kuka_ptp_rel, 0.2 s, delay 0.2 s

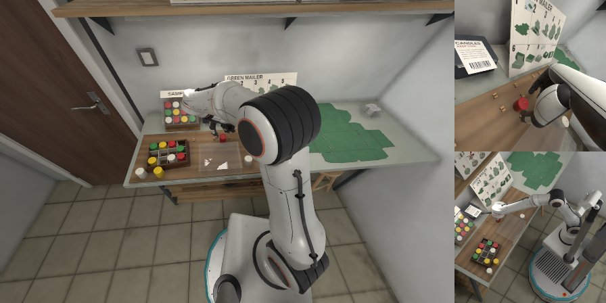R joints -43 25 96 -63 76 88, 577 297 91, 0 0 -100, 69 -72 0, 34, tips 22 29 177, 22 105 178, 9 62 105, -14 57 94, -30 55 84. Torso joints 480. Camera 13 171 697, 58 10 -81, 18 -98 0

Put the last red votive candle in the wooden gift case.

PTP_REL {A1 0.06, A2 0.64, A3 0.11, A4 -0.03, A5 -0.73, A6 0.78}
GRIP(33.9)
